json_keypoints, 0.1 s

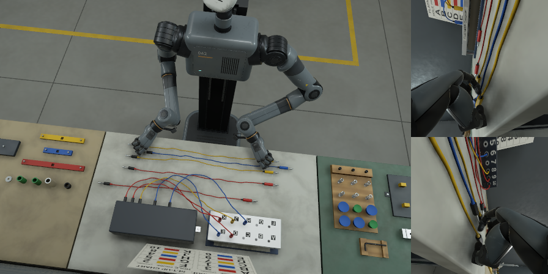R 385 -352 7, 4 -72 -69, 97 -13 20, 12, tips 17 26 108, 26 67 109, 6 43 75, -13 40 66. L 377 296 6, 3 72 -70, -97 -16 -20, 12, tips 16 -27 108, 26 -66 109, 6 -43 75, -13 -40 67. Base. Camera 965 22 1394, -44 -3 -90, -12 99 3
{"right": {"points": [379.6, -265.6, 90.3, 369.1, -349.6, 3.7, 400.5, -353.9, 10.1], "thumb": [17.2, 26.3, 107.8], "index": [25.8, 66.6, 108.8], "middle": [5.6, 43.5, 75.2], "ring": [-13.1, 40.4, 66.4]}, "left": {"points": [373.3, 209.6, 89.4, 361.2, 293.3, 2.8, 391.9, 298.3, 9.1], "thumb": [16.1, -26.5, 107.6], "index": [25.7, -66.3, 109.4], "middle": [5.6, -43.5, 74.5], "ring": [-13.1, -40.4, 66.6]}, "base": [0.0, 0.0, 0.000]}

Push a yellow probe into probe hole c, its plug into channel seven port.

{"right": {"points": [379.7, -265.7, 89.7, 369.1, -349.7, 3.0, 400.6, -354.0, 9.4], "thumb": [17.4, 27.2, 107.8], "index": [25.6, 65.1, 108.8], "middle": [5.6, 43.5, 75.3], "ring": [-13.2, 40.4, 66.5]}, "left": {"points": [373.5, 209.9, 88.6, 360.8, 293.5, 1.8, 392.6, 298.7, 8.4], "thumb": [17.6, -27.0, 107.6], "index": [25.8, -64.9, 109.3], "middle": [5.6, -43.5, 74.6], "ring": [-13.2, -40.6, 66.1]}, "base": [0.1, 0.0, 0.000]}
